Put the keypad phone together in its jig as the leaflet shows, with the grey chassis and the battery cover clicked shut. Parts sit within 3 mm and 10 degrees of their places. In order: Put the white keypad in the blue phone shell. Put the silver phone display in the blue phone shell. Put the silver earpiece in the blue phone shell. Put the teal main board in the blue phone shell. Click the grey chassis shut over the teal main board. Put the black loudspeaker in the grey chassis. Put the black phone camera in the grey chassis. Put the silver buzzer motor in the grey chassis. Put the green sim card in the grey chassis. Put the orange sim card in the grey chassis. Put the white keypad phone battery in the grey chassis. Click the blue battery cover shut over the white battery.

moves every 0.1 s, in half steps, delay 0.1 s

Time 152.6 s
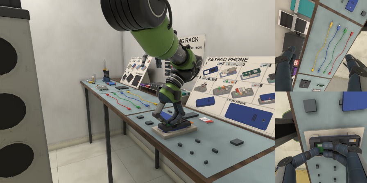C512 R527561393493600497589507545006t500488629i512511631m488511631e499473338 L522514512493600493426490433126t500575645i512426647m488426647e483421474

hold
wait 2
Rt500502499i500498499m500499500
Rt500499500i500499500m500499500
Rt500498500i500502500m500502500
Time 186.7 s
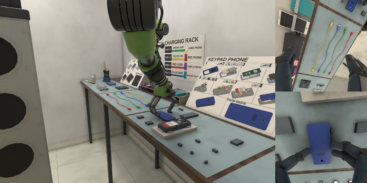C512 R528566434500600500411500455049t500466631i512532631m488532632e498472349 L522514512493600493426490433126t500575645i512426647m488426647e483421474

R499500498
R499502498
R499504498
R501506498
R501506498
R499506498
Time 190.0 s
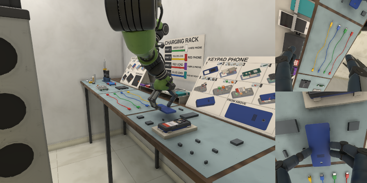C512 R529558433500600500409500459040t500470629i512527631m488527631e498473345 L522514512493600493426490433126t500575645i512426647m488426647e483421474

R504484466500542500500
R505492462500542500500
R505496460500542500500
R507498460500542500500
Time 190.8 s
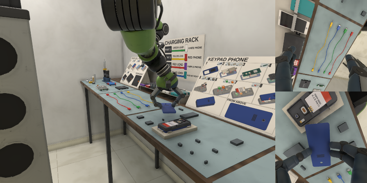C512 R530554422500600500400500502040t500470629i512527631m488527631e497473341 L522514512493600493426490433126t500575645i512426647m488426647e483421474

R502498463500544500500
R503498461500542500500
R503500461500542500500
R502500463500542500500
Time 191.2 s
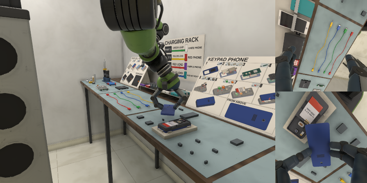C512 R531554416500600500404500529040t500470629i512527631m488527631e497473339 L522514512493600493426490433126t500575645i512426647m488426647e483421474

R504500464498542499500
R504498466498542499500
R504498464498542499500
R504500464500542500500
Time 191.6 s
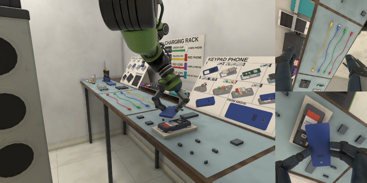C512 R532554410500600500414500552040t500470629i512527631m488527631e497473338 L522514512493600493426490433126t500575645i512426647m488426647e483421474

R505500462500542500500
R504502464500544500500
R502504463499544502500
R502508465499542502500
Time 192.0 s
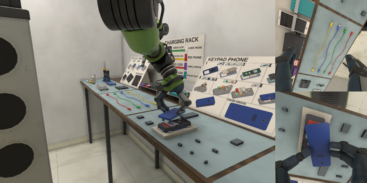C512 R532554404500600500429500571040t500470629i512527631m488527631e497474337 L522514512493600493426490433126t500575645i512426647m488426647e483421474

R501510467499538502500
R502514471498534499500
R502516478498528499500
R503516484
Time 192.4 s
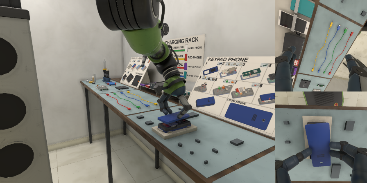C512 R533556399500600500447500585040t500470629i512527631m488527631e497474336 L522514512493600493426490433126t500575645i512426647m488426647e483421474

R500512492500510500500
R499508496
R499506498
hold
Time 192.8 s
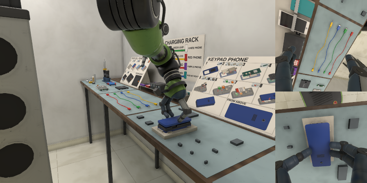C512 R533558397500600500455500589040t500470629i512527631m488527631e497474337 L522514512493600493426490433126t500575645i512426647m488426647e483421474

hold
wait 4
R498500499
R498502499
hold
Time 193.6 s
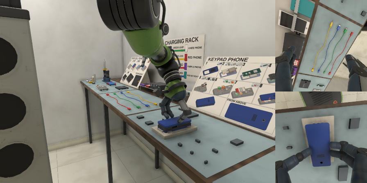C512 R533559397500600500455500589040t500470629i512527631m488527631e497474337 L522514512493600493426490433126t500575645i512426647m488426647e483421474

R501502498
R501502498
hold
hold
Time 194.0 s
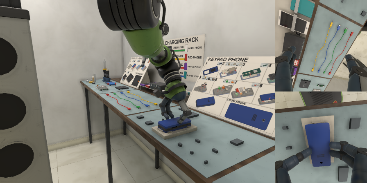C512 R533560397500600500455500589040t500470629i512527631m488527631e497473337 L522514512493600493426490433126t500575645i512426647m488426647e483421474

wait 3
R498500499t500506498
R498502499
hold
R499502498
R499502498
R499504498
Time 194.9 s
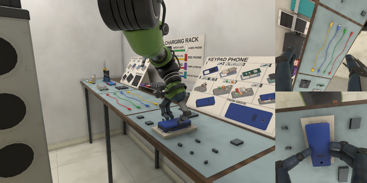C512 R533560397500600500455500589040t500470629i512527631m488527631e497473337 L522514512493600493426490433126t500575645i512426647m488426647e483421474

hold
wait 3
R499502498
R499506498
R499508498
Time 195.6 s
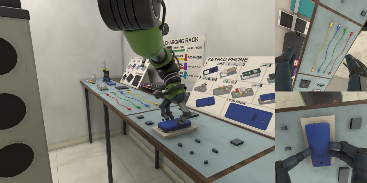C512 R533561397500600500455500589040t500470629i512527631m488527631e497473337 L522514512493600493426490433126t500575645i512426647m488426647e483421474

R499510498
R499510498
hold
R499510498
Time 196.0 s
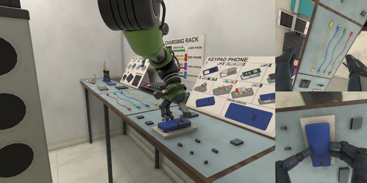C512 R533561397500600500455500589040t500470629i512527630m488527630e497473338 L522514512493600493426490433126t500575645i512426647m488426647e483421474

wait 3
R499506498
R499504498
R499500498
R499498498
R499496498
hold
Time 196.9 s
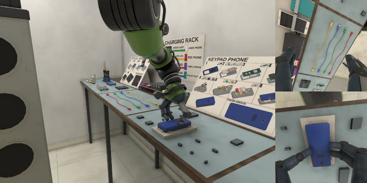C512 R533561397500600499455500589040t500471629i512527631m488527631e497474338 L522514512493600493426490433126t500575645i512426647m488426647e483421474

R499496498
R499496498
hold
hold
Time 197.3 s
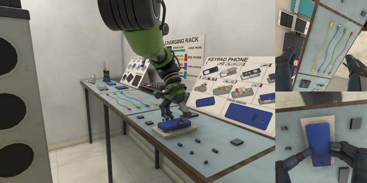C512 R533561397500600500455500589040t500471629i512527631m488527631e497474337 L522514512493600493426490433126t500575645i512426647m488426647e483421474

hold
R498500499
hold
R498502499
hold
hold
R498500499
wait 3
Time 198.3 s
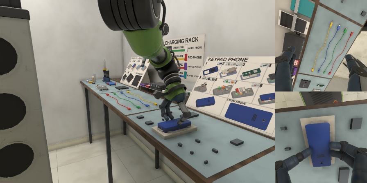C512 R533561397500600500455500589040t500471629i512527631m488527631e497473337 L522514512493600493426490433126t500575645i512426647m488426647e483421474

Rt500503499i500498499m500498499
Rt500501500i500499500m500499500
Rt500498500i500502500m500502500
Rt500497500i500503500m500503500
Rt500495503i500505500m500505500
Rt500493506i500507504m500507504
R501500498t500493507
Rt500494506
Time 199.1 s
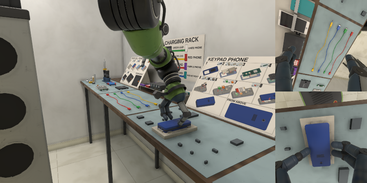C512 R533561397500600500455500589051t500465632i512533633m488533633e497473338 L522514512493600493426490433126t500575645i512426647m488426647e483421474

Rt500496504
Rt500500501
Rt500503497
hold
hold
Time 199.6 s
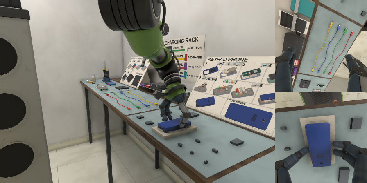C512 R533561397500600500455500589057t500462636i512535635m488535635e497473338 L522514512493600493426490433126t500575645i512426647m488426647e483421474

hold
R499492498t500496506i500504506m500504506
R499486498t500495508i500505507m500505507
R499476496
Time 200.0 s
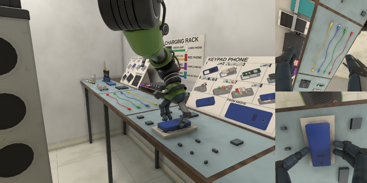C512 R533561397500600500455500589059t500461637i512538638m488538638e497473337 L522514512493600493426490433126t500575645i512426647m488426647e483421474

R500468492t500499502i500501502m500501502
R498458491502500501500
R498450493506500502500
R495444494511500505500
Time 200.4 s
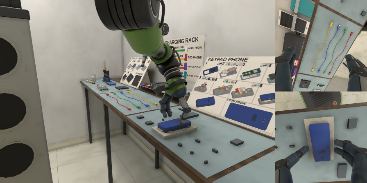C512 R533555396499600500455500589064t500459641i512540641m488540641e496474335 L522514512493600493426490433126t500575645i512426647m488426647e483421474

R492444493516500509500
R490444493520500510500
R488444492524500511500
R488444492524500511500
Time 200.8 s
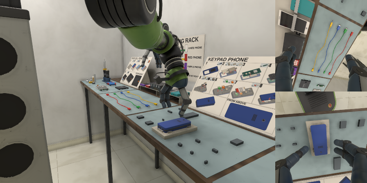C512 R532546396495599509455489589064t500459640i512540641m488540641e494473329 L522514512493600493426490433126t500575645i512426647m488426647e483421474

R488448492524500511500
R490456493522500511500
R492464493518500509500
R495472496513500506500
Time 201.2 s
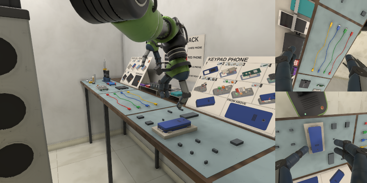C512 R530538395489597523456475586064t500459640i512540641m488540641e490473321 L522514512493600493426490433126t500575645i512426647m488426647e483421474

R497482495509500505500
R499490498
R499494498
hold
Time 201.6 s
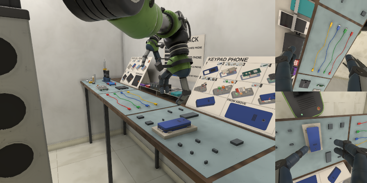C512 R530535395486595528457469585064t500459640i512540641m488540641e488472319 L522514512493600493426490433126t500575645i512426647m488426647e483421474

R499498498
hold
hold
hold
